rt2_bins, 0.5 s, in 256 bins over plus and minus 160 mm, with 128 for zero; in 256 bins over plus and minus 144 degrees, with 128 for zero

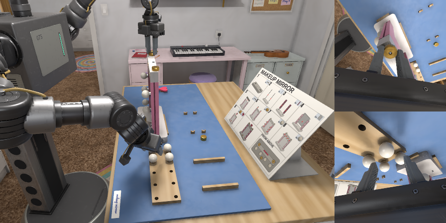R 562 -253 876, 18 55 -82, -95 31 0, 54. L 512 117 1135, 0 -1 -100, 87 -49 0, 25. Base. Camera 672 -888 1386, -8 87 -48, 100 9 0

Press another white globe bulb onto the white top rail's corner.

0 129 125 102 128 128 127 237 128 128 128 128 128 128 254 128 128 128
